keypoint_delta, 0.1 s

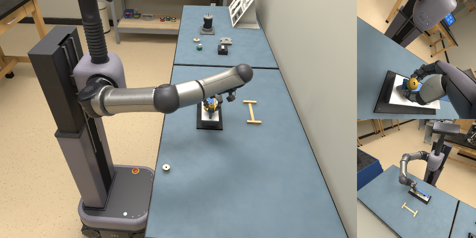R 137 667 830, 1 100 0, -86 1 52, 27, tips 13 19 104, 20 59 105, 6 58 105, -9 36 47. Base. Camera 770, 0 66 75, 100 0 0

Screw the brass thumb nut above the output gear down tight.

R500500501510500523487499477t500499500i500501500m500502500r500499503 B500500500
